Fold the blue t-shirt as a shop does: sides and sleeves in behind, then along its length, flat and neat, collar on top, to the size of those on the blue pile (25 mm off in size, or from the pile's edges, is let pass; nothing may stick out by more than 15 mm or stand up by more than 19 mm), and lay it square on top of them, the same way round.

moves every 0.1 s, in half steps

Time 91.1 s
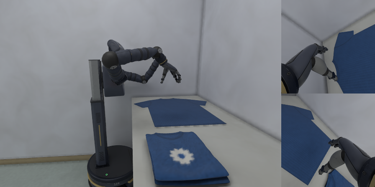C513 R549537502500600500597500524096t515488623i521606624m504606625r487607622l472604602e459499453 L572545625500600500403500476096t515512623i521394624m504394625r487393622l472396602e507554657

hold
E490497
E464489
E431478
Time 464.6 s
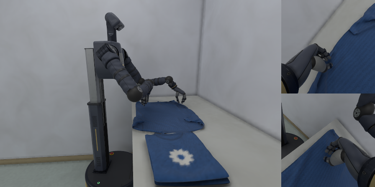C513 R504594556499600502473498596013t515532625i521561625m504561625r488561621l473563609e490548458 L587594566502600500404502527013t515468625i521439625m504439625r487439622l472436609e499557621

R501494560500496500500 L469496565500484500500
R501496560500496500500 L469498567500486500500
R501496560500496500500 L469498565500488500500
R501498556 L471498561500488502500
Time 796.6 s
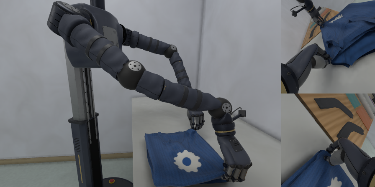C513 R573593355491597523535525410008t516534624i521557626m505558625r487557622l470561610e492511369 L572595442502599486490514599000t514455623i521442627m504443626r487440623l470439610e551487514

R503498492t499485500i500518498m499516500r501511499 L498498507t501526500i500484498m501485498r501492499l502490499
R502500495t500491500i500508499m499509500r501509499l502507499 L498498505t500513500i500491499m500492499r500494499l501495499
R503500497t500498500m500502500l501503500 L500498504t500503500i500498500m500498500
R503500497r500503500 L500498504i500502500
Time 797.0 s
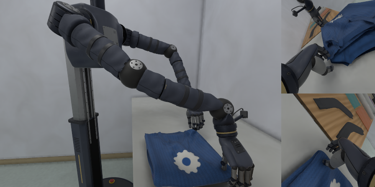C513 R573593353491597523536524410037t515521624i521573625m504572625r488571621l473574609e493510370 L571595443502599486490514599034t515478624i521428625m504429625r487430621l472428609e551486515

R502500495i500499500 L498498505r500499500
R502500493 L498500505i500501500
R502500493 L500500504
L500500506
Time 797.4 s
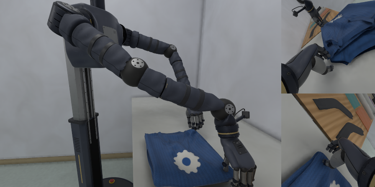C513 R574593352491597523535524410035t515522624i521572625m504571625r487572621l473574609e495509371 L571595444501599486490514599032t515477625i521430625m504430625r487430621l472427609e551486516

R501500497
hold
R500500500
hold
hold
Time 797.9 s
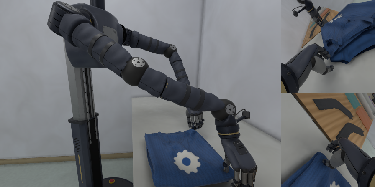C513 R574593352491597523536524410035t515522624i521572625m504571625r487572621l473574609e495508371 L571595445501599486490514599032t515477625i521430625m504430625r487430621l472427609e550486516

R499478498500498500500 L498494501
R501448497499494498500 L499486503
R497442497497486497500e465504438 L499480503
R490460502497476497500 L497478503
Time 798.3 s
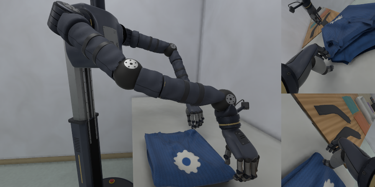C513 R574584351491598520543522412035t515522624i521572625m504571625r487572621l473574609e490509363 L571592445502599486490514599032t515477625i521430625m504430625r487430621l472427609e551484518

R484474504497472497500 L499478503
R483480506497470497500 L500480504
R480482510496468495500 L501480504
R476484509496468495500 L500484500
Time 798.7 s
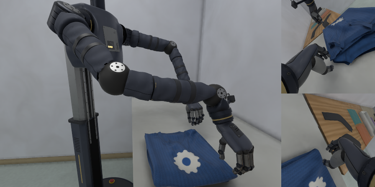C513 R570579353490598515562518424035t515522624i521572625m504571625r487572621l473574609e481511353 L571587446502599486490514599032t515477625i521430625m504430625r487430621l472427609e551480520

R471486509496470495500 L495486498501502502500
R469488510497470497500 L489486498
R479494506497478499500 L491490499
R491498504
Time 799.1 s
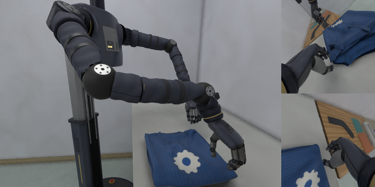C513 R565578354490599510575514436035t515522624i521572625m504571625r487572621l473574609e473512346 L569585446501599487491513599032t515477625i521430625m504430625r487430621l472427609e552478520

hold
hold
R488498502499488496500 L490494497
R474494506496474495500 L479488495499502498500
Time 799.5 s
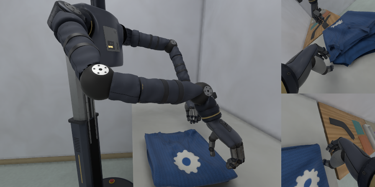C513 R563577355491599508579513441035t515522624i521572625m504571625r487572621l473574609e471513345 L569584446501599486491514599032t515477625i521430625m504430625r487430621l472427609e552477521

R468494506496470495500e464492467 L470486494
R471496507496470495500e467490470 L464488497500502500500
R474498506496470495500e468492472 L462488495
R476502505499470496500 L462492495
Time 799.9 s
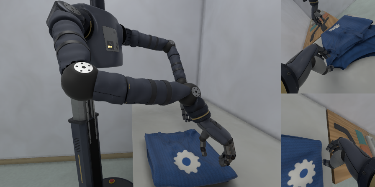C513 R557577356493600503591508460035t515522624i521572625m504571625r487572621l473574609e464511339 L561582444501599486492514599032t515477625i521430625m504430625r487430621l472427609e550478526

R477500502501470497500 L459494494500502500500
R477500500503468497500 L457494493
R477500500502468495500 L458494492500502500500
R477500500502470495500 L459496494
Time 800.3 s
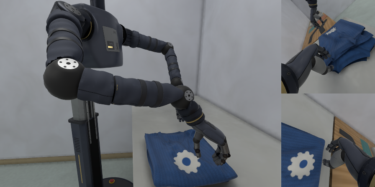C513 R552577356495600503598505483035t515522624i521572625m504571625r487572621l473574609e457509334 L552580443501599486494514599032t515477625i521430625m504430625r487430621l472427609e548481531

R477500500500470496500 L462498495
R477500502500470496500 L464500495
R477500502502470495500 L466502494
R478498500503470497500 L464502495
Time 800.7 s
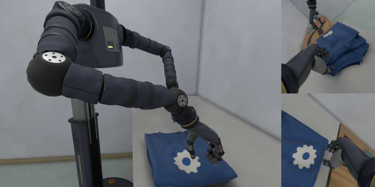C513 R548577357498600503600502505035t515522624i521572625m504571625r487572621l473574609e452506330 L544581442501599487494513599032t515477625i521430625m504430625r487430621l472427609e545486535

R478498500501468497500 L461500494
R477500500500468496500 L463500493
R477500500502470495500 L463500493
R477500500503470497500 L463502493
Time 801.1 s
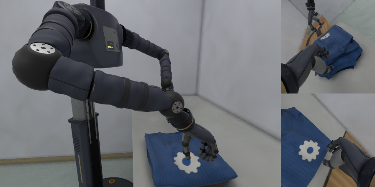C513 R543576357501600503596499528035t515522624i521572625m504571625r487572621l473574609e449501326 L536581440501599486494514599032t515477625i521430625m504430625r487430621l472427609e541492537

R477500500501468497500 L464502495
R477500500500468496500 L464502495
R476500499500470496500e490486491 L466502494
R476500499500470496500 L465502492
